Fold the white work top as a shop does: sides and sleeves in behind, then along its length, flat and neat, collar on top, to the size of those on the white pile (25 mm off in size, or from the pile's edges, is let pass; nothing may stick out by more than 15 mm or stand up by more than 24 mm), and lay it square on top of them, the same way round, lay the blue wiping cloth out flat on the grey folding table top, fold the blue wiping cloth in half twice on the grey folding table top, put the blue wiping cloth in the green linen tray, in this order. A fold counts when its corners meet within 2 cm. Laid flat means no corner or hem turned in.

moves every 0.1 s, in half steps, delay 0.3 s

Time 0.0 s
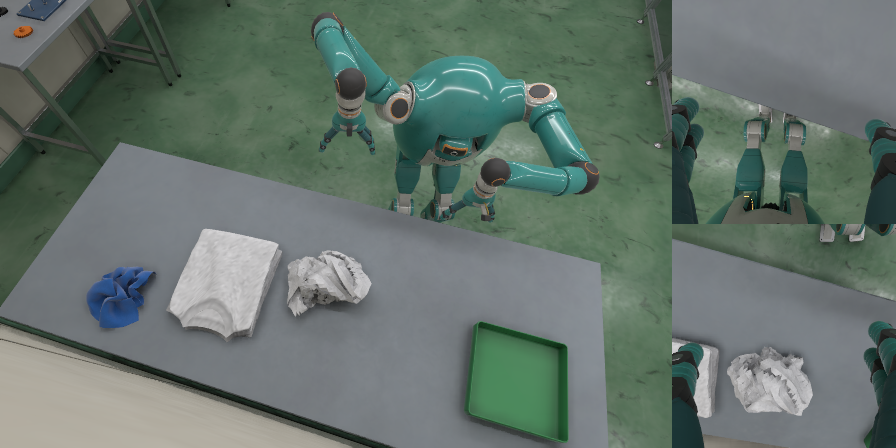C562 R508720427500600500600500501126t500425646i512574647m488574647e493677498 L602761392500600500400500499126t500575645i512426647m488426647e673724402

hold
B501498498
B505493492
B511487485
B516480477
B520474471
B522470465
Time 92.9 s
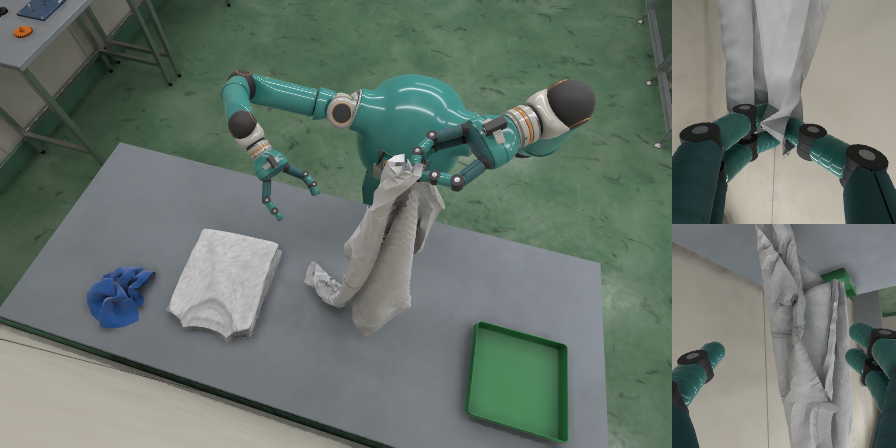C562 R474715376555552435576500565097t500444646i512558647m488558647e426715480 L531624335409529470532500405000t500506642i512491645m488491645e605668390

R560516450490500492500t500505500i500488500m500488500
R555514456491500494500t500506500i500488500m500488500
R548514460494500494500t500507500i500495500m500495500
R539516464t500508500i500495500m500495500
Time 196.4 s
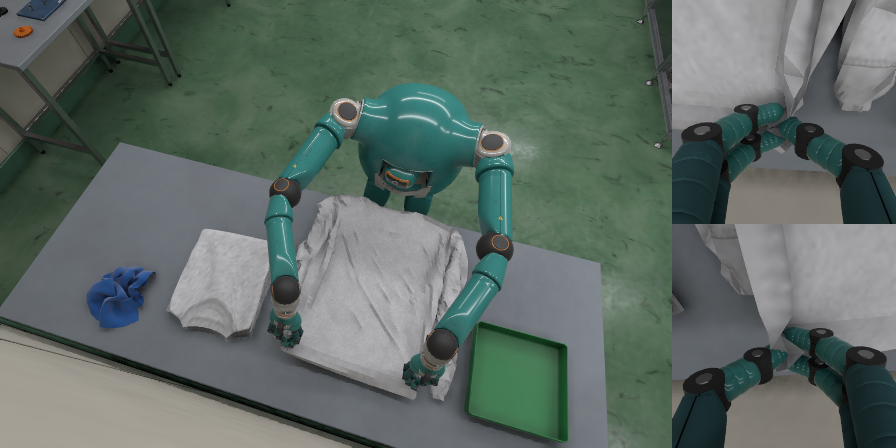C562 R462787303490594467596500471000t500495642i512508645m488508644e462736397 L556791275490596472596502471000t500505643i512491645m488493645e605734351

L500496500t500490496
L500500500
Li500510496m500508496
Lt500490495m500509496
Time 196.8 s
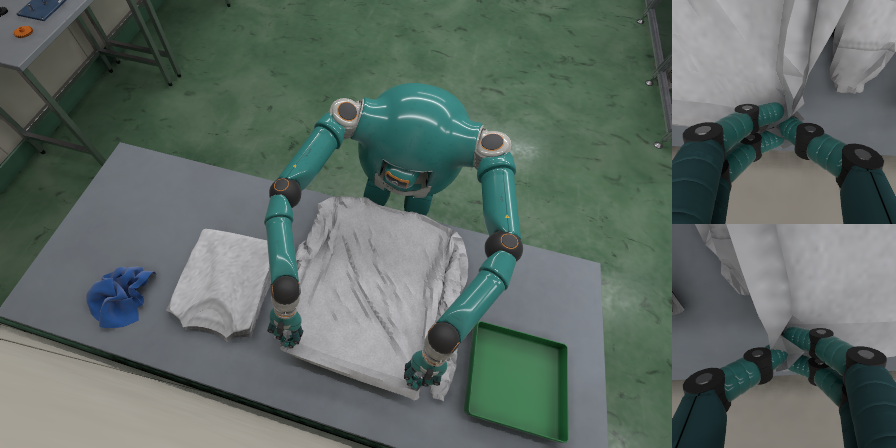C562 R462787303490594467596500471000t500495642i512508645m488508644e462736397 L556787274490594467596500471000t500505643i512492646m488494645e610731350

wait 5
R497506495498502501500 L499506498
R495512489 L501512497499500498500
R495522486497500502500 L501522497
R496528483494500502500 L501528497
R495536486 L499534496
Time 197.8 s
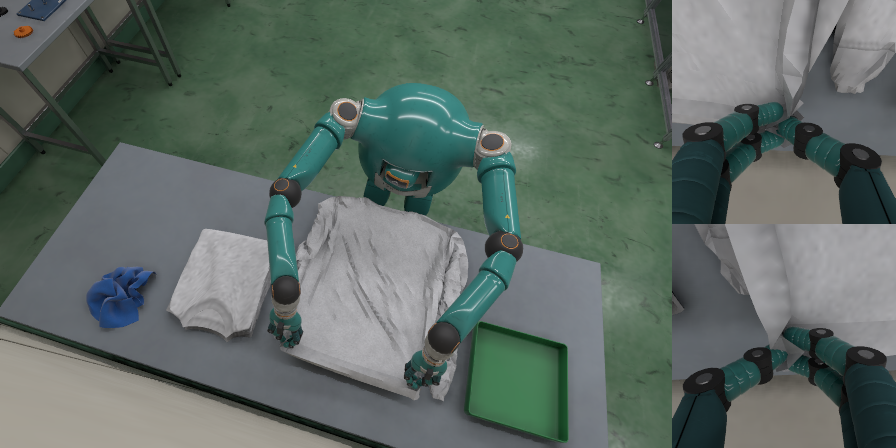C562 R461787303490594467596500471000t500495642i512508645m488508644e463736397 L556787274490594467596500471000t500504643i512491646m488493645e609731350

R497536488 L501536494
R499538491 L501538497
R498538494 L499538498
R498530497 L498530497
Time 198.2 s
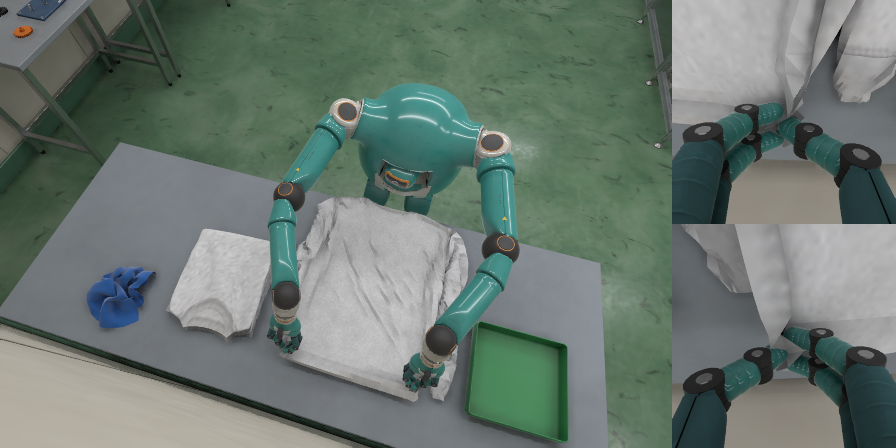C562 R460793300489593464596500471000t500495642i512508645m488508644e465739396 L556793273490594467596500471000t500504643i512491646m488493645e608734350

R499522498 L501520497
L500510500
L500504500
R500500500
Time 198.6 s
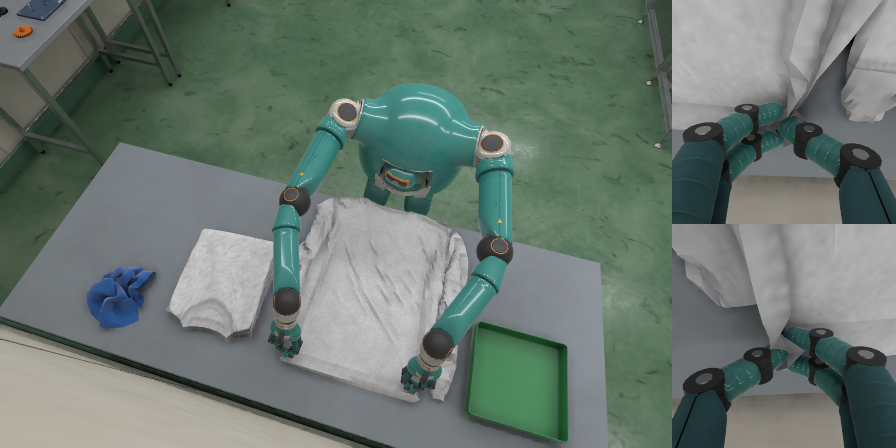C562 R460801298489593464596500471000t500495642i512508645m488508644e469742394 L556801272490594467596500471000t500504643i512491646m488494645e606738351

hold
hold
hold
R506498498 L502500499t500492496i500509496m500508497
R511498498 L503500501t500499499i500504498m500502499
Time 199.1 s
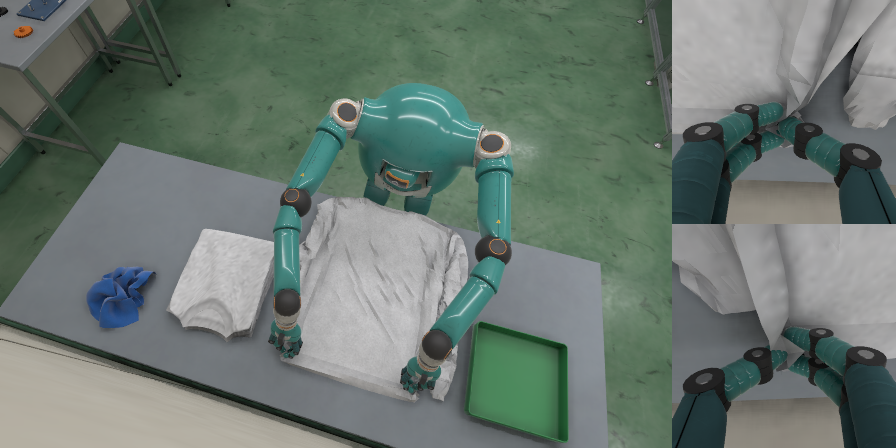C562 R460802298489593464596500471000t500495642i512508645m488508644e469743394 L556802273490594467596500471000t500504643i512491646m488494645e606739351

R513498498t500512493i500489495m500489495 L504500499t500514501i500491500m500489501
R509498499t500499500i500499500m500499500 L506500498t500509502i500496501m500494501
R506496501t500481503i500515502m500515502 L507496500t500516502i500487501m500486501
R502490503t500488503i500508502m500508502 L507490503t500506501i500495501m500494501
R500480507504498499500t500483502i500515501m500515501 L508480504504502499500t500511500i500489500m500488500
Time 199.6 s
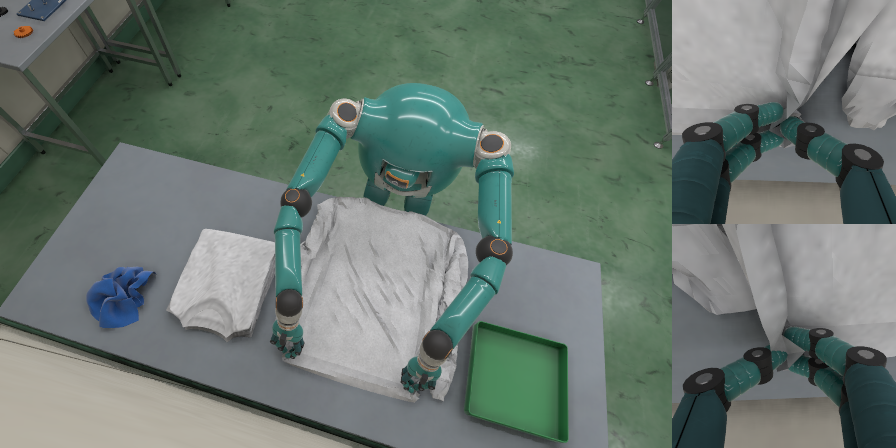C562 R462802298489593464596500471000t500495642i512508645m488508645e470743394 L556802272490594467596500471000t500508644i512490646m488492645e606739351

R501468509509496499500t500495501i500505501m500505501 L511470505508504497500t500503500i500497500m500496500
R501462512512492499500t500489500i500511500m500511500 L512464507509508496500t500510500i500490500m500490500
R500464514512486499500t500486500i500515500m500515500 L516464509510512493500t500515500i500484500m500485500
R500470514508476502500 L518468509507522493500t500514500
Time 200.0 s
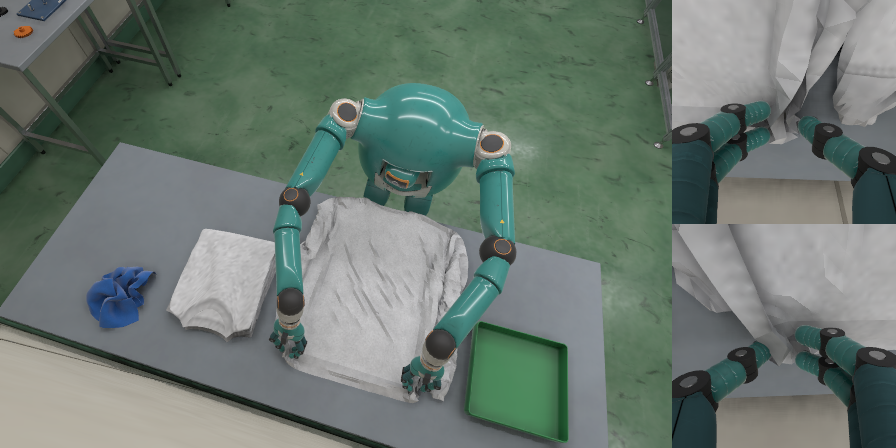C562 R463800299489593465596500471021t500480645i512518647m488518646e469742394 L558800273490594468596500470024t500521646i512480647m488480647e608737351

R500478514508468504500i500508500 L520478508506530494500
R499486513508464504500 L521486505506534494500
R501490512508464504500 L519492504504534495500
R501492512508464504500 L521494503503534493500
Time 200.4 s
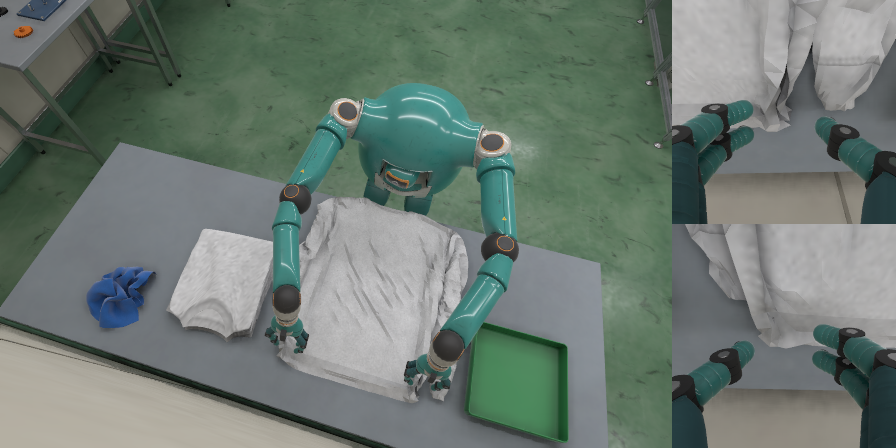C562 R463792302492595471598503482050t500466645i512533647m488533647e469737393 L561792275491596475592498461053t500536646i512466647m488466647e609733350

R501490512508464504500 L524494503504534492500
R499490510508464504500 L522492504506534494500
R498492511506464506500 L521494505506534494500
R501492512506464506500 L522494504503534493500
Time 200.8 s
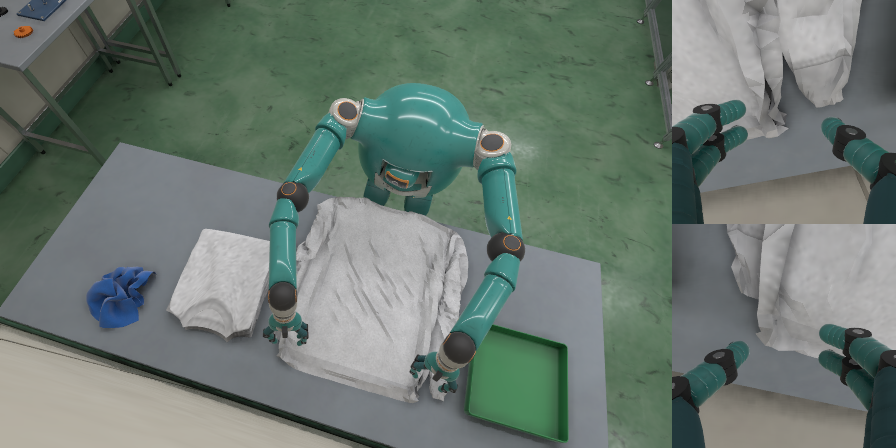C562 R463790305496597475599507509055t500463645i512536647m488536647e468735394 L565790276490598480579496439059t500539646i512462647m488463647e612732350

R501492512508464504500 L519492504503534493500
R502490511508464504500 L521494503504534492500
R501492512506464506500 L522494504506534494500
R499492510506464506500 L521494505504534495500
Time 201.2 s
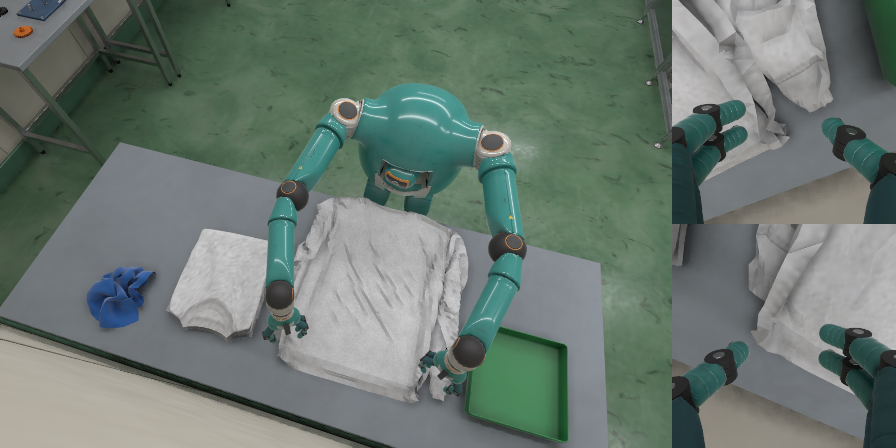C562 R463788307498598479593509536055t500463645i512536647m488536647e468734394 L570789277490599486561495421060t500539646i512462647m488462647e613731350

R501492512508464504500 L521494503503534493500
R502490511508464504500 L521494503504534492500
R501492512508466504500 L521494505504534492500
R499492510506466506500 L521494505506534494500
